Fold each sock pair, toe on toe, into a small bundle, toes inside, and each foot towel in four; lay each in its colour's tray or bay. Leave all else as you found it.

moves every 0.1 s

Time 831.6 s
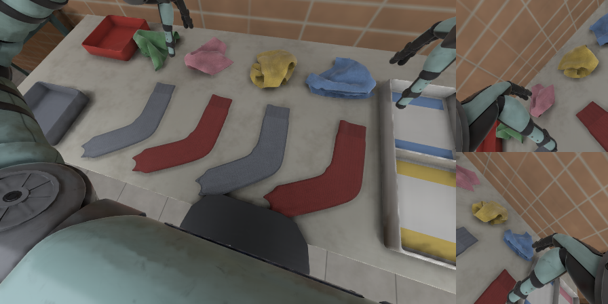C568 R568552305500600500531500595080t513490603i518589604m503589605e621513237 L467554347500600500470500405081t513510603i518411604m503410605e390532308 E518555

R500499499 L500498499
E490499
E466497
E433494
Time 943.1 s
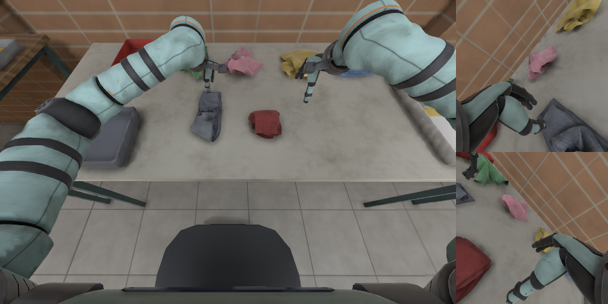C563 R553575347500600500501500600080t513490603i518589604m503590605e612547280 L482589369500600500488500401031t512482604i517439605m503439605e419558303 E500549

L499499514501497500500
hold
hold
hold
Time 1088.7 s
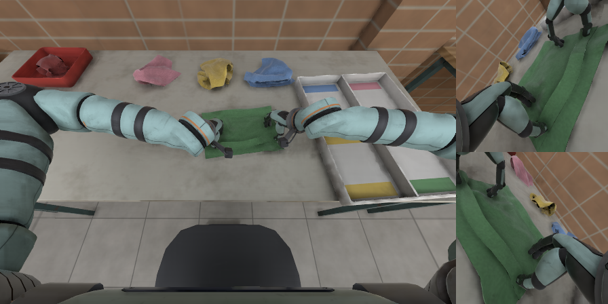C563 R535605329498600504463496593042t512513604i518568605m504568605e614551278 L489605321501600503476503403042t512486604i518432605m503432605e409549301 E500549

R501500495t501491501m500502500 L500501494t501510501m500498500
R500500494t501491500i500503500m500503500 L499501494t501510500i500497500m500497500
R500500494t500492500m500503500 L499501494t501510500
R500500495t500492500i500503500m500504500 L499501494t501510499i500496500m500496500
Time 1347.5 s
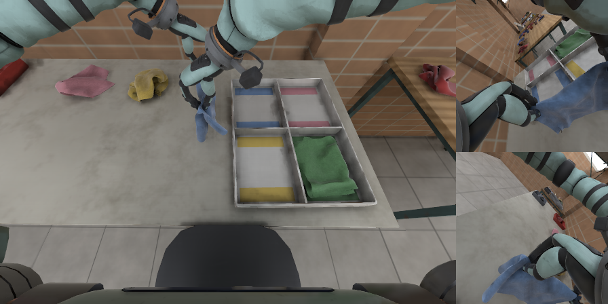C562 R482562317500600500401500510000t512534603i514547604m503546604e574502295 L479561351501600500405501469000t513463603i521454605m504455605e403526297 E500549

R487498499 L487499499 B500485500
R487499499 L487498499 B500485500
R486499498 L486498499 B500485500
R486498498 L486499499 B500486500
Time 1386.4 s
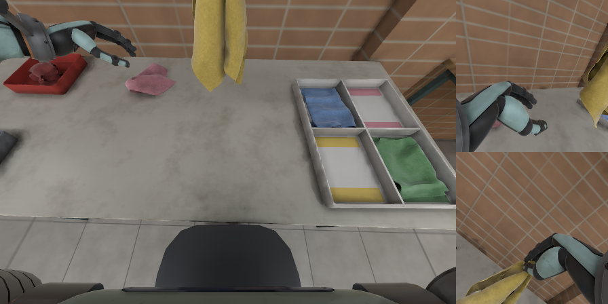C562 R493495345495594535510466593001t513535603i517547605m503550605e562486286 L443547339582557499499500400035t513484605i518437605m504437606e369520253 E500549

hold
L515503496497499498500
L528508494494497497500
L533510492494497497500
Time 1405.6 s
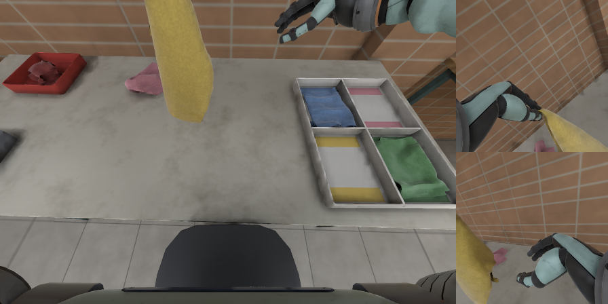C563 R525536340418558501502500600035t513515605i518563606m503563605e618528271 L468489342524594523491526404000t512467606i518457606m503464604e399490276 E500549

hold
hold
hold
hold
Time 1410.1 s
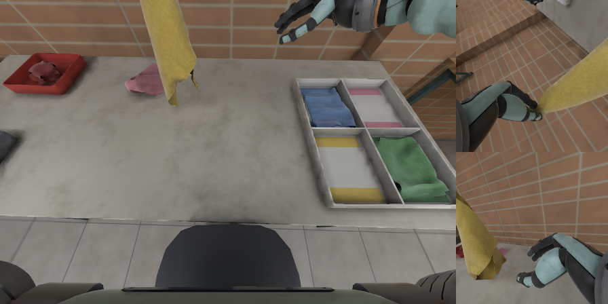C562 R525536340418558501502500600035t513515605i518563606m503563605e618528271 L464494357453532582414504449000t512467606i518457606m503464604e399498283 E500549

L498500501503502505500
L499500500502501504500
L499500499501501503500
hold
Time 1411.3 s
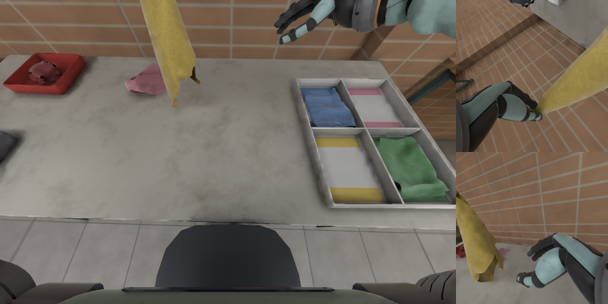C562 R525536340418558501502500600035t513515605i518563606m503563605e618528271 L463494358453526584413500451000t512467606i518457606m503464604e398499283 E500549

hold
hold
hold
hold
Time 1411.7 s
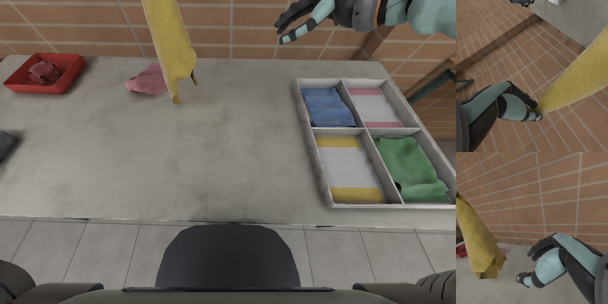C562 R525536340418558501502500600035t513515605i518563606m503563605e618528271 L463494358453526584413500451000t512467606i518457606m503464604e398499283 E500549

hold
hold
hold
hold
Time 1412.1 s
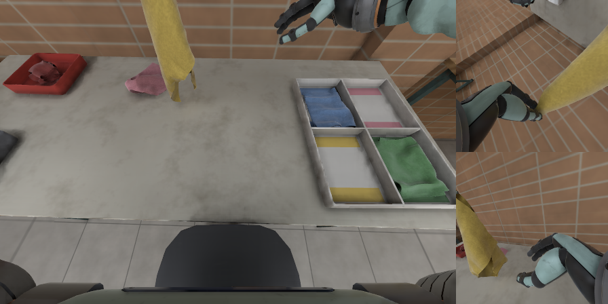C562 R525536340418558501502500600035t513515605i518563606m503563605e618528271 L463494358453526584413500451000t512467606i518457606m503464604e398499283 E500549

hold
hold
hold
hold
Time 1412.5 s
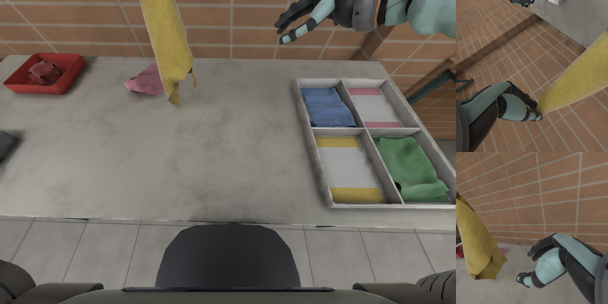C562 R525536340418558501502500600035t513515605i518563606m503563605e618528271 L463494358453526584413500451000t512467606i518457606m503464604e398499283 E500549

hold
hold
hold
hold
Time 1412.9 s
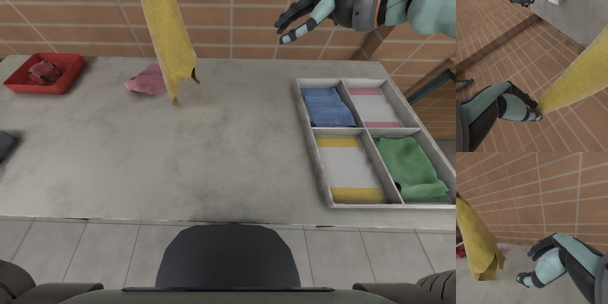C562 R525536340418558501502500600035t513515605i518563606m503563605e618528271 L463494358453526584413500451000t512467606i518457606m503464604e398499283 E500549

hold
hold
hold
hold
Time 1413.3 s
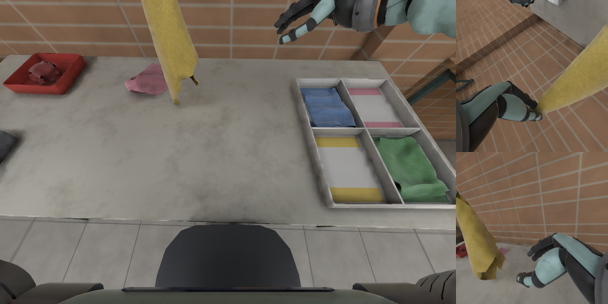C562 R525536340418558501502500600035t513515605i518563606m503563605e618528271 L463494358453526584413500451000t512467606i518457606m503464604e398499283 E500549

hold
hold
hold
hold
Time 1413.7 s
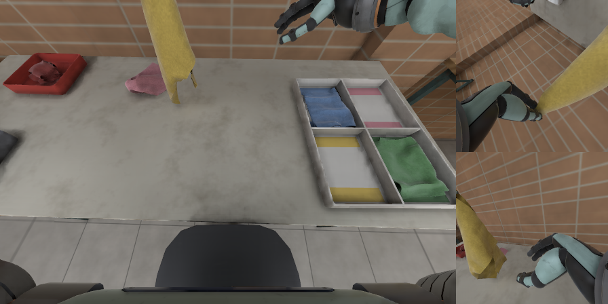C562 R525536340418558501502500600035t513515605i518563606m503563605e618528271 L463494358453526584413500451000t512467606i518457606m503464604e398499283 E500549

hold
hold
hold
hold
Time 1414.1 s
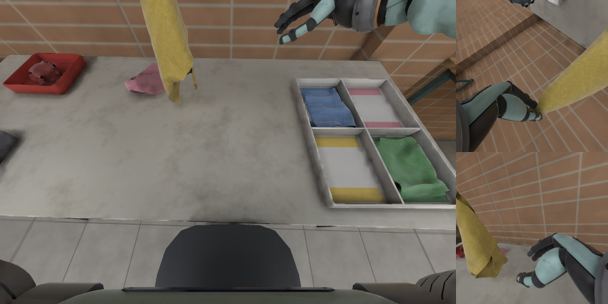C562 R525536340418558501502500600035t513515605i518563606m503563605e618528271 L463494358453526584413500451000t512467606i518457606m503464604e398499283 E500549

hold
hold
hold
hold
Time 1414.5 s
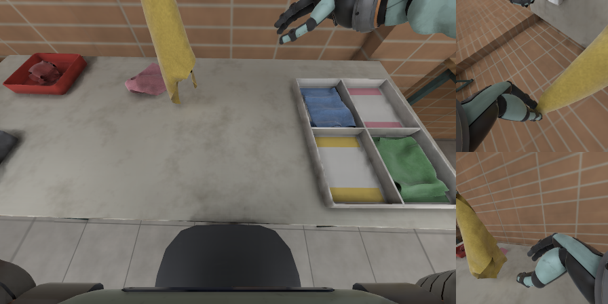C562 R525536340418558501502500600035t513515605i518563606m503563605e618528271 L463494358453526584413500451000t512467606i518457606m503464604e398499283 E500549

hold
hold
hold
hold
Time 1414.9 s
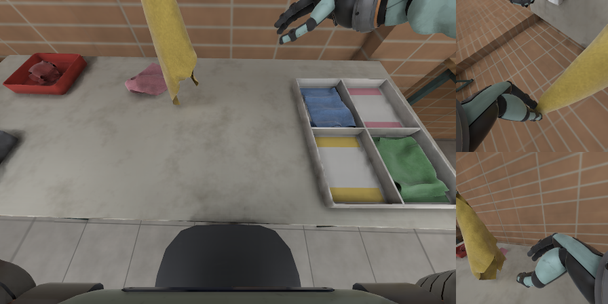C562 R525536340418558501502500600035t513515605i518563606m503563605e618528271 L463494358453526584413500451000t512467606i518457606m503464604e398499283 E500549

hold
hold
hold
hold
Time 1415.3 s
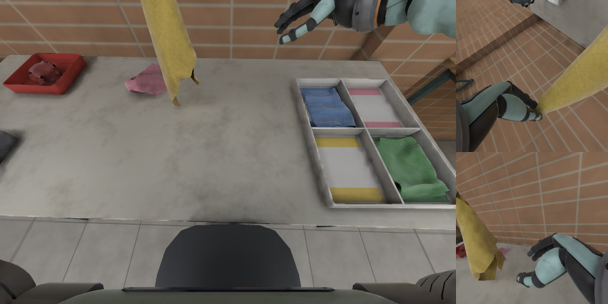C562 R525536340418558501502500600035t513515605i518563606m503563605e618528271 L463494358453526584413500451000t512467606i518457606m503464604e398499283 E500549

hold
hold
hold
hold
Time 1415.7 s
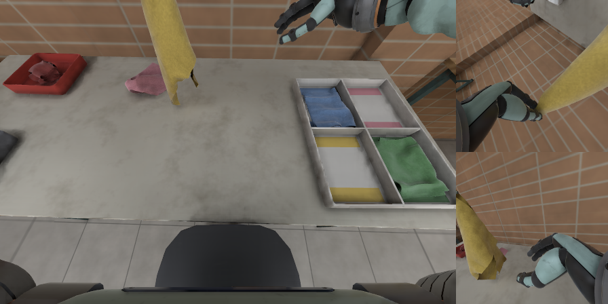C562 R525536340418558501502500600035t513515605i518563606m503563605e618528271 L463494358453526584413500451000t512467606i518457606m503464604e398499283 E500549

hold
hold
hold
hold
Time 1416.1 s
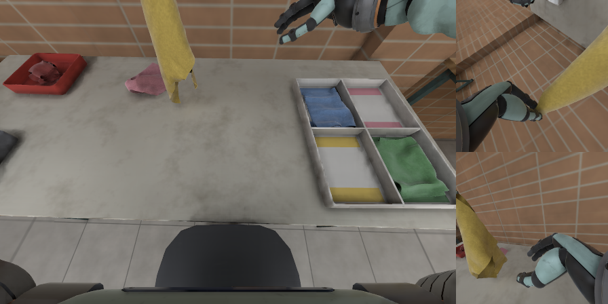C562 R525536340418558501502500600035t513515605i518563606m503563605e618528271 L463494358453526584413500451000t512467606i518457606m503464604e398499283 E500549

L500498498
L501498497500502500500
L501498497501505500500
L500498496500507500500
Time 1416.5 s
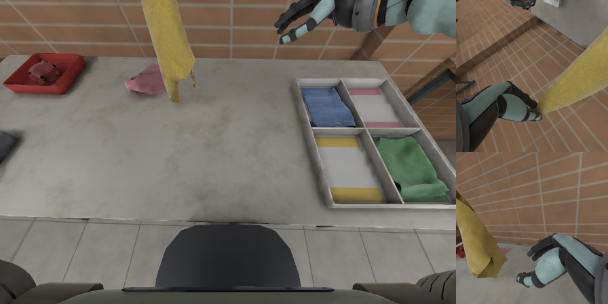C562 R525536340418558501502500600035t513515605i518563606m503563605e618528271 L464494358455526585412500453000t512467606i518457606m503464604e397499282 E500549

L500498496500507500500
L500498496500508500500e492503495
L501498496500510500500
L501497495500511500500
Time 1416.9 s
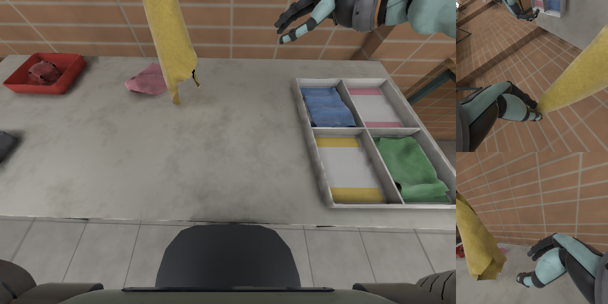C562 R525536340418558501502500600035t513515605i518563606m503563605e618528271 L465494356468526591406500466000t512467606i518457606m503464604e393501280 E500549

L501497495500512499500
L500497495500513499500
L500498495500514500500
L500498495500514500500
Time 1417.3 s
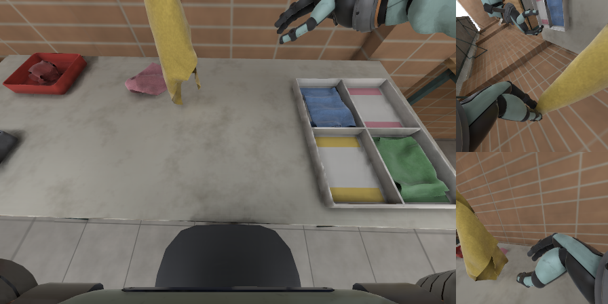C562 R525536340418558501502500600035t513515605i518563606m503563605e618528271 L466494355486526596401500486000t512467606i518456606m503464604e389504277 E500549

L501498495500514500500
L501498495500515500500
L501497495500516500500
L501497494500516500500
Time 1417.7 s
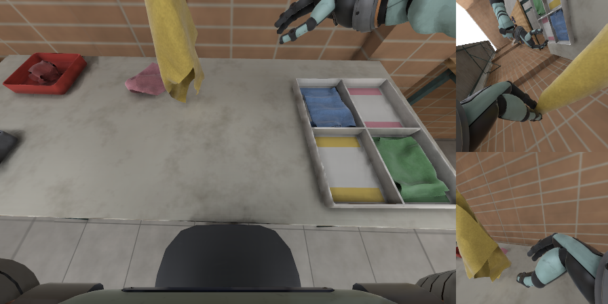C562 R525536340418558501502500600035t513515605i518563606m503563605e618528271 L467493353508526596400500509000t512467606i518456606m503464604e385507276 E500549

L501497494500516500500
L502497494500517500500t503474490
L502498494500517500500
L502498495500516500500
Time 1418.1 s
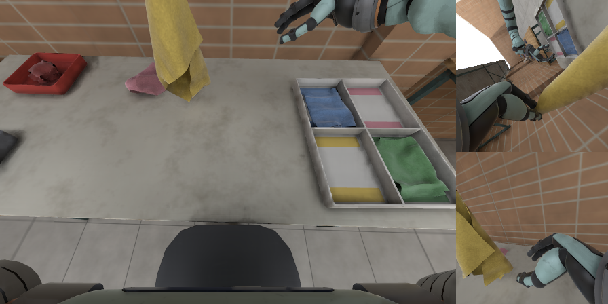C562 R525536340418558501502500600035t513515605i518563606m503563605e618528271 L468492351529527592405501530000t512466606i518456606m503464604e384512278 E500549

L502497496501516500500e505512512
L502497496501516500500
L502497495500515500500
Re499502502 L502497495500515500500e512515518
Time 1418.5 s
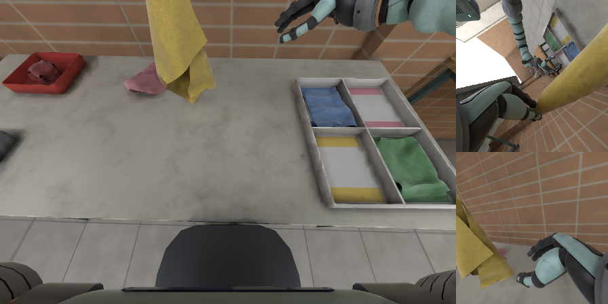C563 R525536340418558501502500600035t513515605i518563606m503563605e618528271 L470491349553526581416500555000t512466606i518456606m503464604e386517282 E500549

L502498496500514500500e514517520
L502498497500513500500e515514518
L502498497500512500500e515512516
L502497496500511500500e517510517
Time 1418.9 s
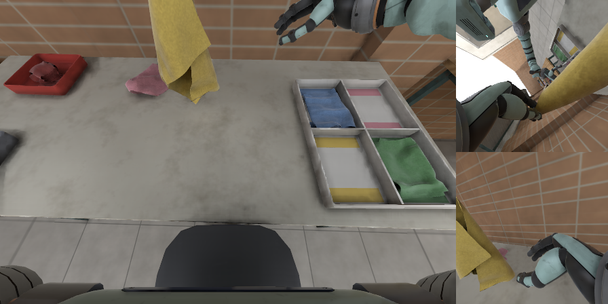C562 R525537340418558502502500600035t513515605i518563606m503563605e618528271 L471492348567526570428500569000t512466606i518456606m503464604e392523290 E500549

L502498497500510500500e518510517
L501498498500508500500
L501498497500507500500e512503509
L501497496500507500500e514505510
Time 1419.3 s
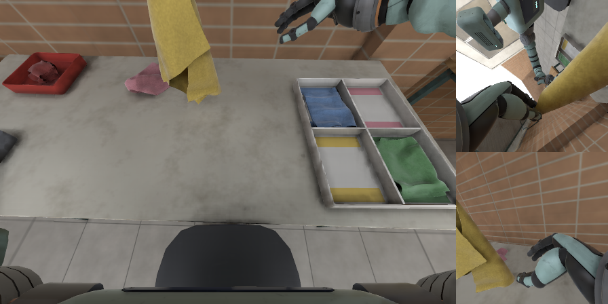C563 R525536340418558501502500600035t513515605i518563606m503563605e618528271 L472491346577526558440500580000t512466606i518456606m503464604e398526294 E500549

L502498497500506500500e514504510
L502499499
hold
hold
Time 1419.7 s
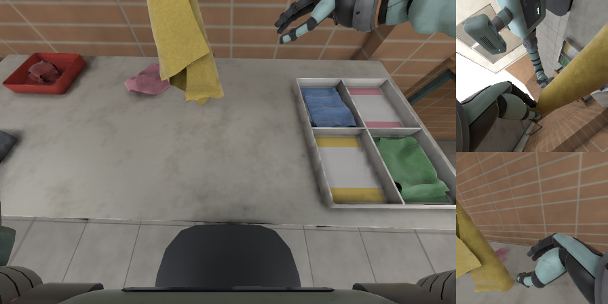C563 R525536340418558501502500600035t513515605i518563606m503563605e618528271 L473491346580526554444501583000t512466606i518456606m503464604e401527297 E500549

hold
hold
hold
hold
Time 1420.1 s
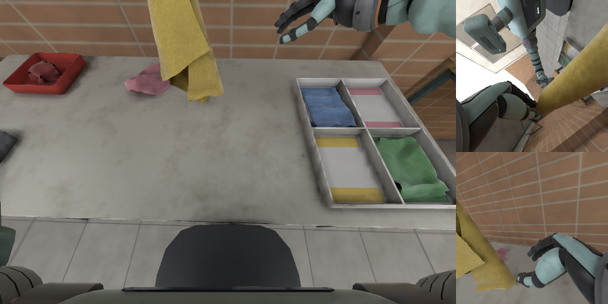C563 R525536340418558501502500600035t513515605i518563606m503563605e618528271 L473491346580526554444500583000t512466606i518456606m503465604e401527297 E500549

hold
hold
hold
hold
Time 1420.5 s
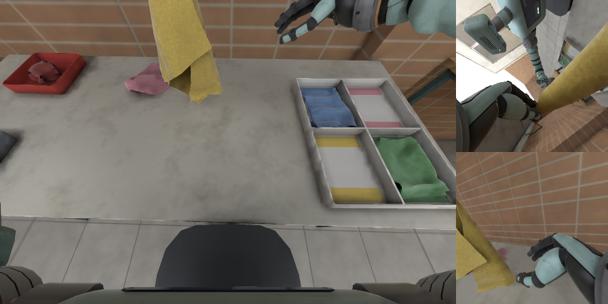C563 R525536340418558501502500600035t513515605i518563606m503563605e618528271 L473491346580526554444500583000t512466606i518456606m503465604e401527297 E500549

hold
hold
hold
hold
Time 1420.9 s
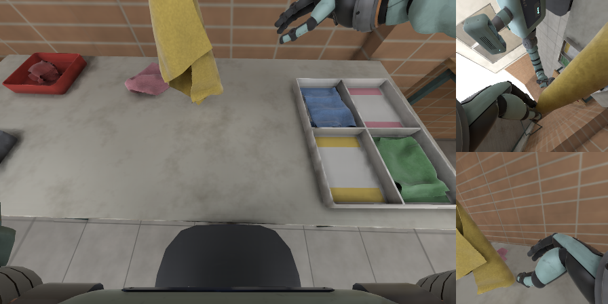C563 R525536340418558501502500600035t513515605i518563606m503563605e618528271 L473491346580526554444500583000t512466606i518456606m503465604e401527297 E500549

hold
hold
hold
hold
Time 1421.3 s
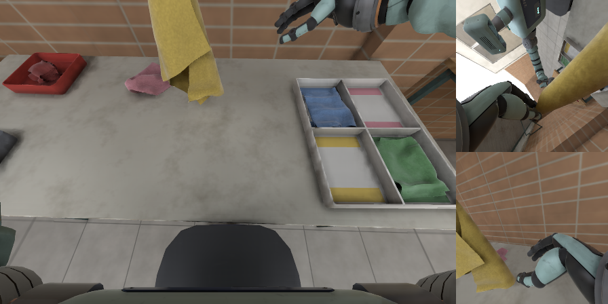C563 R525536340418558501502500600035t513515605i518563606m503563605e618528271 L473491346580526554444500583000t512466606i518456606m503465604e401527297 E500549

hold
hold
hold
hold
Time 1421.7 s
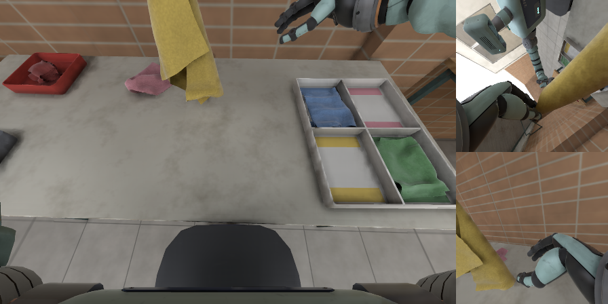C563 R525536340418558501502500600035t513515605i518563606m503563605e618528271 L473491346580526554444500583000t512466606i518456606m503465604e401527297 E500549

hold
hold
hold
hold
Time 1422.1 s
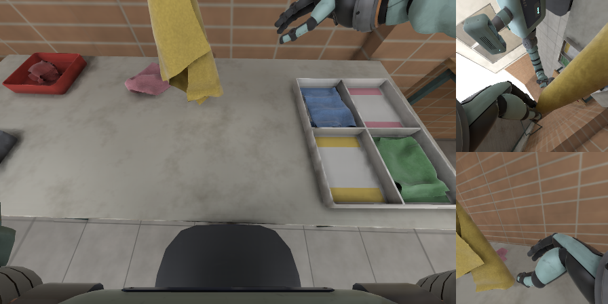C563 R525536340418558501502500600035t513515605i518563606m503563605e618528271 L473491346580526554444500583000t512466606i518456606m503465604e401527297 E500549

hold
hold
hold
hold
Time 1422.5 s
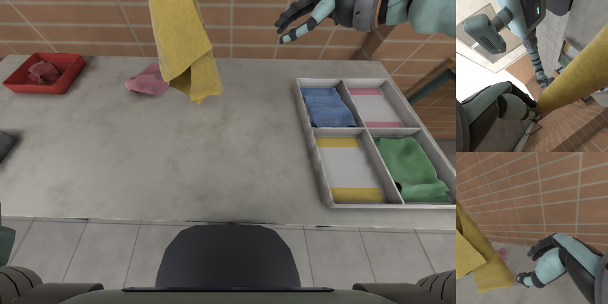C563 R525536340418558501502500600035t513515605i518563606m503563605e618528271 L473491346580526554444500583000t512466606i518456606m503465604e401527297 E500549

hold
hold
hold
hold
hold
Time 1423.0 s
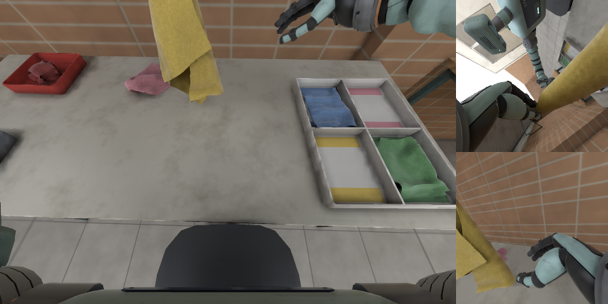C563 R525536340418558501502500600035t513515605i518563606m503563605e618528271 L473491346580526554444500583000t512466606i518456606m503465604e401527297 E500549

hold
hold
hold
hold
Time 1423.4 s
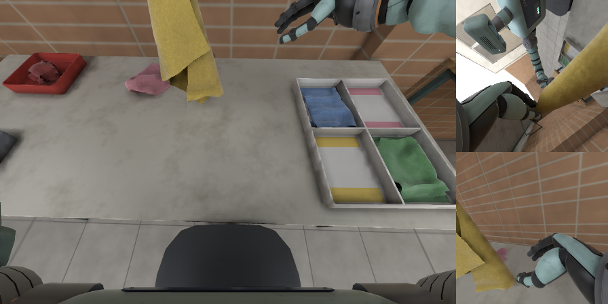C563 R525536340418558501502500600035t513515605i518563606m503563605e618528271 L473491346580526554444500583000t512466606i518456606m503465604e401527297 E500549

hold
hold
R489502498499499506500t500501500i500499500m500499500
R478505497499498511500t500502500i500498500m500498500
R474506498500498513500
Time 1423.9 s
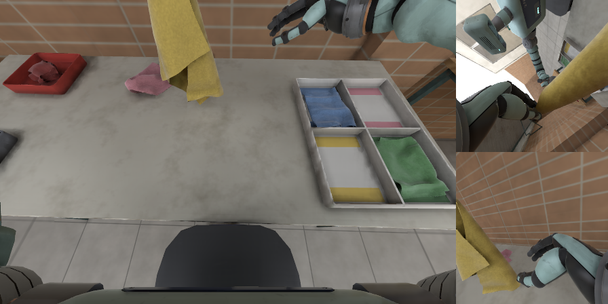C562 R522537340415553500501501600034t513516605i517563606m503563605e617531274 L473491346580526554444500583000t512466606i518456606m503465604e401527297 E500549

R474507499500499513500t500503500i500498500m500497500e490517515
R473508498500499513500t500505499i500497499m500499499
R471508497500498513500t500503500i500498500m500498500
R472508497500498513500t500503500i500497500
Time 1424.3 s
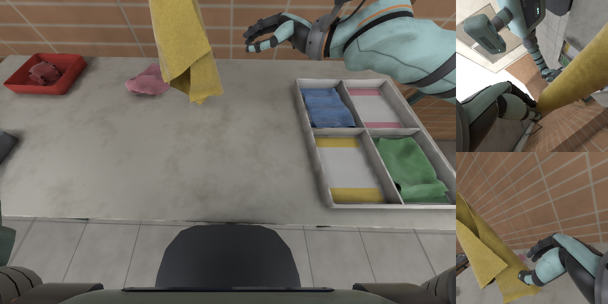C562 R510541340406535498498501600028t513520604i517560605m503560605e613541280 L473491346580526554444500583000t512466606i518456606m503465604e401527297 E500549

R473507497500499513500t500506499i500495499m500498500
R475504497500500508500t500499500i501500500m500499500
R477501498t500498500i500501500
R478499499
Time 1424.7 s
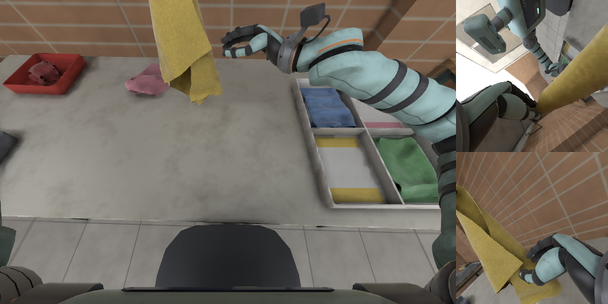C562 R498543339402521496496500600023t513522604i518557605m503559605e605554287 L473491346580526554444500583000t512466606i518456606m503465604e401527296 E500549

R479498499i500501500
R483498498
R487499498
R488499497
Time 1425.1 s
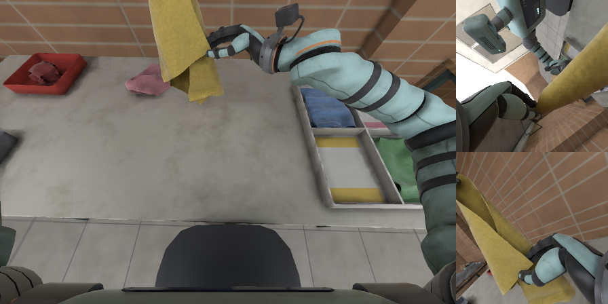C562 R489543339402521496496500600026t513520604i518559605m503559605e598557291 L473491346580526554444500583000t512466606i518456606m503465604e401527297 E500549

R488499497
R493499498
hold
R500498498
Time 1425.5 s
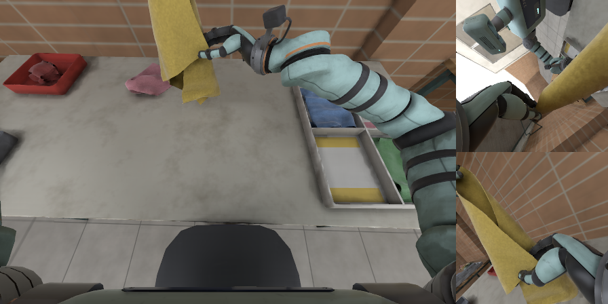C562 R486543339402521497497500600026t513520604i518559605m503559605e595558293 L473491346580526554444501583000t512466606i518456606m503465604e401527297 E500549

hold
hold
hold
hold
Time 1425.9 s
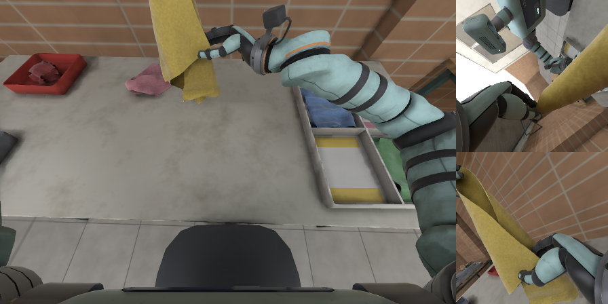C562 R485543339402521497497500600026t513520604i518559605m503559605e595558293 L473491346580526554444500583000t512466606i518456606m503464604e401527297 E500549

hold
hold
hold
hold
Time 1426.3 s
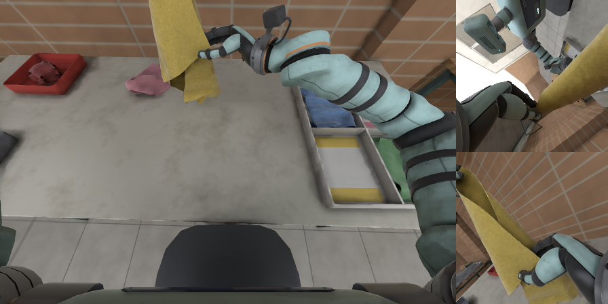C562 R485543339402521497497500600026t513520604i518559605m503559605e595558293 L473491346580526554444500583000t512466606i518456606m503464604e401527297 E500549

hold
hold
hold
hold
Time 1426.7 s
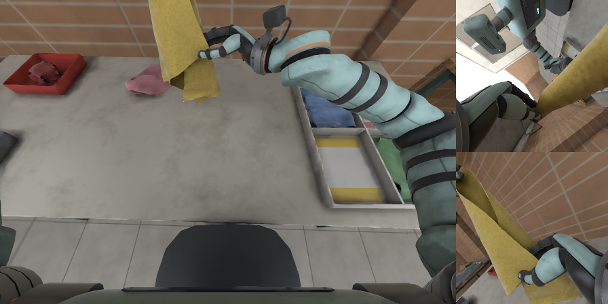C562 R485543339402521497497500600026t513520604i518559605m503559605e595558293 L473491346580526554444501583000t512466606i518456606m503464604e401527297 E500549

hold
hold
hold
hold
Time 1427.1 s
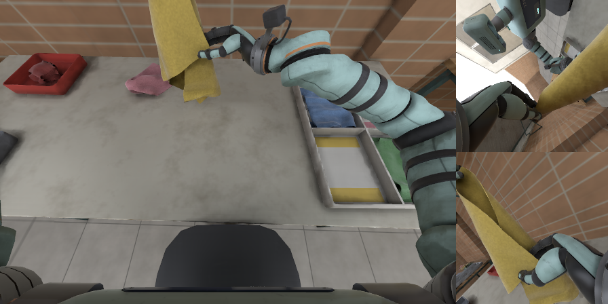C562 R485543339402521497497500600026t513520604i518559605m503559605e595558293 L473491346580526554444500583000t512466606i518456606m503465604e401527297 E500549

hold
hold
hold
hold
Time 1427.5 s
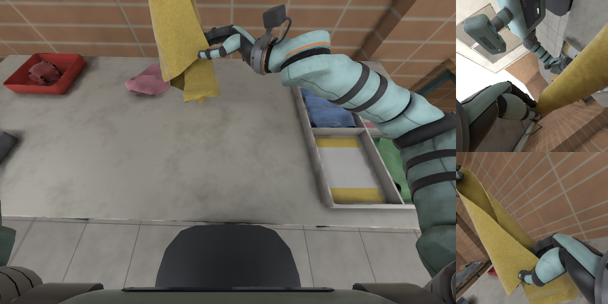C562 R485543339402521497497500600026t513520604i518559605m503559605e595558293 L473491346580526554444501583000t512466606i518456606m503465604e401527297 E500549

R502498499t500501500i500499500m500499500
R503498499t500505500i500496500m500495500
hold
Rt500504500i500495500m500495500
